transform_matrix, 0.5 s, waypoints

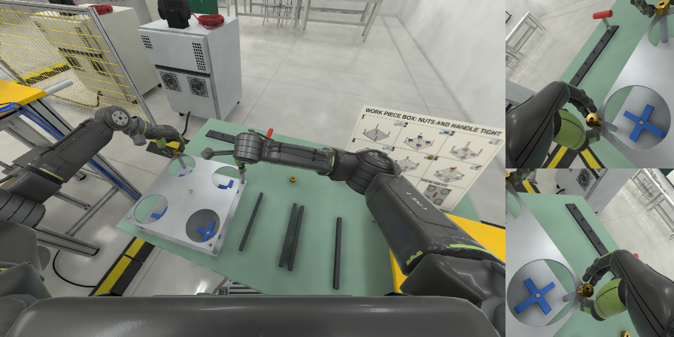R 486 44 111, 0 1 -100, 99 12 0, 25, tips 14 26 124, 24 66 125, 6 66 125, -9 40 60, -21 40 54. L 563 306 110, 0 -1 -100, -69 72 -1, 23, tips 16 -28 124, 24 -67 125, 6 -66 125, -9 -40 60, -21 -40 54. Base. Head 0 52. Camera 100 4 591, 62 0 -79, 0 -100 0
right matrix: -0.121 0.993 -0.004 0.486 0.993 0.121 0.014 0.044 0.014 -0.002 -1.000 0.111; gripper: 0.025; thumb: 0.014 0.026 0.124; index: 0.024 0.066 0.125; middle: 0.006 0.066 0.125; ring: -0.009 0.040 0.060; little: -0.021 0.040 0.054
left matrix: -0.721 -0.693 0.003 0.563 -0.693 0.721 -0.006 0.306 0.002 -0.006 -1.000 0.110; gripper: 0.023; thumb: 0.016 -0.028 0.124; index: 0.024 -0.067 0.125; middle: 0.006 -0.066 0.125; ring: -0.009 -0.040 0.060; little: -0.021 -0.040 0.054
base: 0.000 0.000 0.000
head: -0.001 0.902

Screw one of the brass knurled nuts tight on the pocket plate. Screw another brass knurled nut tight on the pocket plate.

right matrix: -0.884 0.467 -0.009 0.485 0.467 0.884 0.008 0.042 0.011 0.003 -1.000 0.109; gripper: 0.028; thumb: 0.014 0.025 0.124; index: 0.024 0.068 0.125; middle: 0.006 0.069 0.125; ring: -0.009 0.040 0.063; little: -0.021 0.039 0.058
left matrix: 0.025 -1.000 0.008 0.564 -1.000 -0.025 -0.009 0.304 0.009 -0.007 -1.000 0.110; gripper: 0.028; thumb: 0.015 -0.026 0.124; index: 0.024 -0.068 0.125; middle: 0.006 -0.068 0.125; ring: -0.009 -0.040 0.062; little: -0.021 -0.039 0.057
base: 0.000 0.000 -0.001
